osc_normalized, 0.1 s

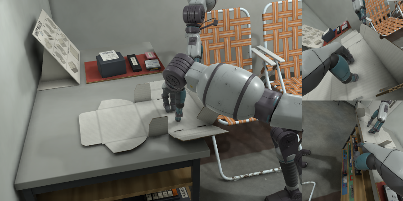R 475 -291 822, -9 -16 -98, 48 86 -18, 0, tips 36 102 108, 38 178 120, 7 50 80. L 673 28 823, 0 0 -100, -5 100 0, 50, tips 21 -23 153, 30 -93 154, 6 -93 154. Base. Camera 957 1006 1470, -17 -85 -50, -97 23 -6

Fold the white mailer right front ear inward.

[0.099, 0.007, 0.063, -0.024, 0.009, 0.034, 1.00, 0.000, 0.000, 0.000, 0.000, 0.000, 0.000, 0.000, 0.000, 0.000, 0.000, 0.000, 0.000, 0.000, 0.000, 0.000, 0.16, 0.000, 0.000, 0.000, 0.000, 0.000, 0.000, 0.000, 0.000, 0.000, 0.000, 0.000, 0.000]
